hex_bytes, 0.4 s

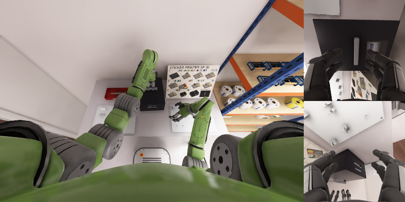R 171 690 299, -41 88 23, -50 0 -87, 92, tips 18 -54 146, 18 54 147, -18 54 147, -18 -54 147. L -11 630 505, 0 100 1, -5 -1 100, 59, tips 19 38 146, 18 -37 146, -18 -38 146, -18 37 146. Base. Head 0 60. Camera 827, 0 87 50, 100 0 0

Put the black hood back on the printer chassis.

80080080080080080043E80080080080080080080080080080080080095E6D669980080080087E800800800800800800800800800800800800800800800800800
